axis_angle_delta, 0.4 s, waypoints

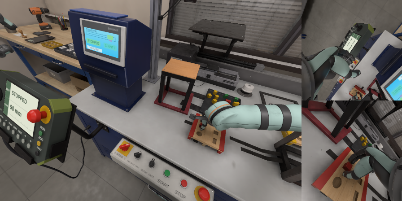R 456 -338 48, 0 1 -100, 78 -62 -1, 35, tips 13 16 104, 20 63 105, 5 63 105. L 486 202 420, 52 -59 -62, 41 -46 79, 30, tips 13 -18 104, 20 -61 105, 6 -61 105. Base. Head -12 32. Camera 192 -18 498, 70 -17 -69, -20 -98 4

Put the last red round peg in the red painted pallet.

right position: 0.4 -0.7 2.8; rotation: -0.02 -0.09 1.00 3.6; gripper: 3.5; thumb: 0.0 0.0 0.0; index: 0.0 0.0 0.0; middle: 0.0 0.0 0.0
left position: 0.0 0.0 0.0; gripper: 3.0; thumb: 0.0 0.0 0.0; index: 0.0 0.0 0.0
base: 0.0 0.0 0.0
